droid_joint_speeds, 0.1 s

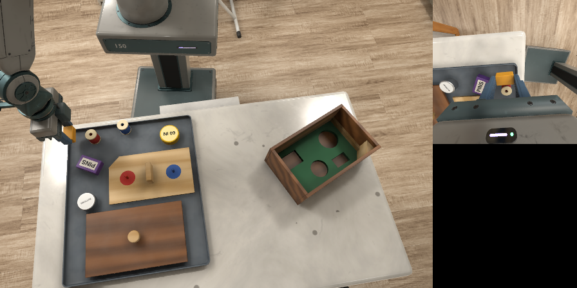R joints 8 30 -16 119 15 33 45, 468 -156 71, 0 0 -100, -98 -19 0, 39. Torso joints 555. Camera 781 224 772, -38 0 -92, -2 100 1

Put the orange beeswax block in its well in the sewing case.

[-0.43, -0.27, -0.01, 0.15, -0.13, 0.09, 0.32, 0.74, 0.000]
